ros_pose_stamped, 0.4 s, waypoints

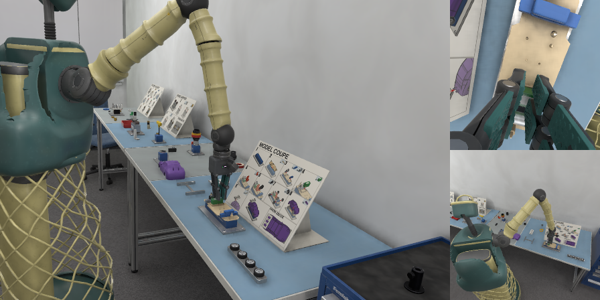R 228 -762 944, 1 0 -100, -86 51 0, 12. Base. Camera -867 -1480 1472, 81 52 -26, 55 -83 6
pose: {position: {x: 0.2275, y: -0.7624, z: 0.9443}, orientation: {x: -0.495, y: 0.869, z: -0.001, w: 0.003}}
gripper: {position: 0.0122}
base: {forward: 0.0000, left: 0.0000, turn_left: 0.000}

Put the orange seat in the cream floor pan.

pose: {position: {x: 0.2648, y: -0.7116, z: 0.9940}, orientation: {x: -0.495, y: 0.869, z: 0.001, w: 0.003}}
gripper: {position: 0.0621}
